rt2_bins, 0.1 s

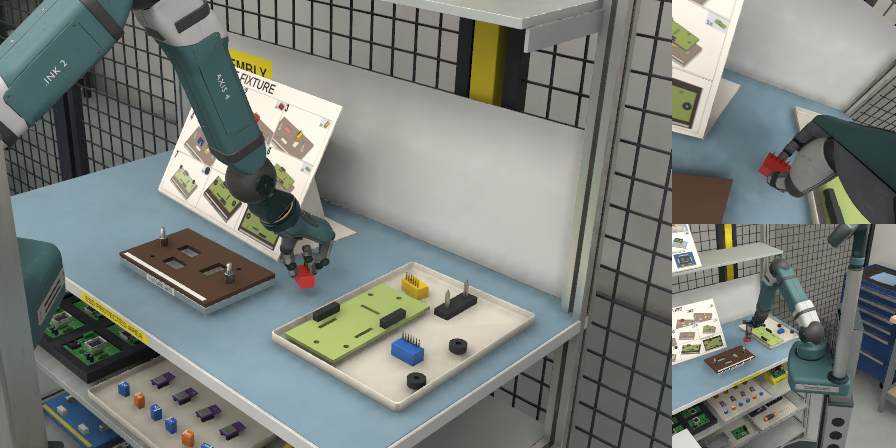R 425 -405 900, 21 13 -97, 34 -94 -5, 8, tips 15 31 124, 15 64 125, 7 44 68. Base. Camera -906 -447 1608, 91 -1 -42, 0 -100 1

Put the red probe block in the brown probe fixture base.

0 131 134 137 128 128 131 255 128 128 128 128 128 128 128 128 127 128 128 128
